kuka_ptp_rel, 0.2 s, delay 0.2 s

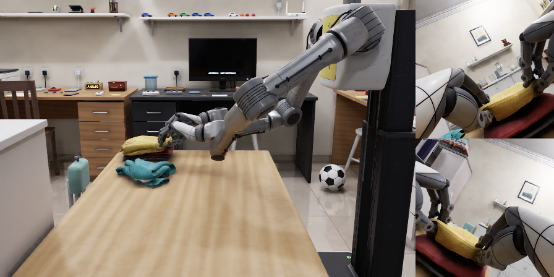R joints 15 19 -28 81 -52 -10 85, 718 -135 836, 66 28 -70, 70 10 71, 2, tips 17 40 136, 26 57 137, 6 59 137, -11 51 132. L joints 56 26 -99 75 -40 -59 136, 721 -24 831, 67 -26 -70, -70 7 -71, 1, tips 18 -45 133, 25 -61 135, 7 -63 135, -11 -58 131. Torso joints 756. Base. Camera 513 1502 1222, 3 -97 -24, -100 -3 0

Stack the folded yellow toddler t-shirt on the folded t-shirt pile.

R: PTP_REL {A1 -0.53, A2 -0.28, A3 0.43, A4 0.13, A5 -0.37, A6 0.39, A7 -0.18}
R: GRIP(0.0)
L: PTP_REL {A1 -0.29, A2 -0.09, A3 -0.01, A4 0.15, A5 -0.19, A6 -0.30, A7 -0.11}
L: GRIP(0.0)
